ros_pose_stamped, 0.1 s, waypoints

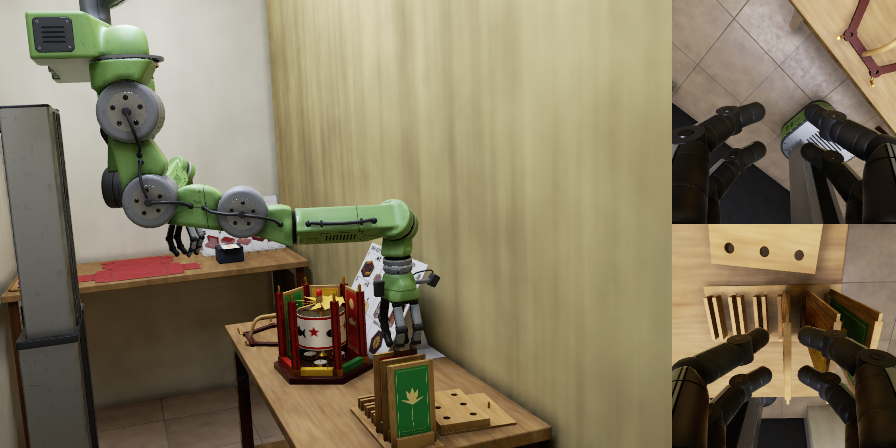R 570 -285 197, 0 0 -100, 1 -100 0, 22, tips 18 -19 147, 18 19 147, -18 19 146, -18 -19 146. L 222 591 287, -1 0 -100, 71 -71 0, 30, tips 18 23 147, 18 -23 147, -18 -23 147, -18 23 147. Base. Camera 54 -1531 642, 30 94 -14, 95 -31 -6
right_pose: {position: {x: 0.5703, y: -0.2851, z: 0.1968}, orientation: {x: -1.000, y: -0.004, z: -0.001, w: 0.002}}
right_gripper: {position: 0.0220}
right_thumb: {thumb_x: 0.0181, thumb_y: -0.0189, thumb_z: 0.1467}
right_index: {index_x: 0.0184, index_y: 0.0191, index_z: 0.1465}
right_middle: {middle_x: -0.0184, middle_y: 0.0192, middle_z: 0.1463}
right_ring: {ring_x: -0.0184, ring_y: -0.0186, ring_z: 0.1463}
left_pose: {position: {x: 0.2225, y: 0.5914, z: 0.2874}, orientation: {x: 0.924, y: 0.382, z: -0.003, w: 0.001}}
left_gripper: {position: 0.0300}
left_thumb: {thumb_x: 0.0184, thumb_y: 0.0231, thumb_z: 0.1469}
left_index: {index_x: 0.0184, index_y: -0.0228, index_z: 0.1466}
left_middle: {middle_x: -0.0184, middle_y: -0.0228, middle_z: 0.1466}
left_ring: {ring_x: -0.0184, ring_y: 0.0228, ring_z: 0.1466}
base: {forward: 0.0000, left: 0.0000, turn_left: 0.000}

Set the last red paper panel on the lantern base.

right_pose: {position: {x: 0.5689, y: -0.2852, z: 0.1889}, orientation: {x: -1.000, y: -0.005, z: -0.001, w: 0.002}}
right_gripper: {position: 0.0151}
right_thumb: {thumb_x: 0.0181, thumb_y: -0.0144, thumb_z: 0.1467}
right_index: {index_x: 0.0184, index_y: 0.0151, index_z: 0.1465}
right_middle: {middle_x: -0.0184, middle_y: 0.0158, middle_z: 0.1463}
right_ring: {ring_x: -0.0184, ring_y: -0.0152, ring_z: 0.1463}
left_pose: {position: {x: 0.2224, y: 0.5915, z: 0.2874}, orientation: {x: 0.925, y: 0.380, z: -0.003, w: 0.000}}
left_gripper: {position: 0.0301}
left_thumb: {thumb_x: 0.0184, thumb_y: 0.0230, thumb_z: 0.1471}
left_index: {index_x: 0.0184, index_y: -0.0222, index_z: 0.1468}
left_middle: {middle_x: -0.0184, middle_y: -0.0222, middle_z: 0.1468}
left_ring: {ring_x: -0.0184, ring_y: 0.0222, ring_z: 0.1468}
base: {forward: -0.0006, left: -0.0002, turn_left: 0.000}
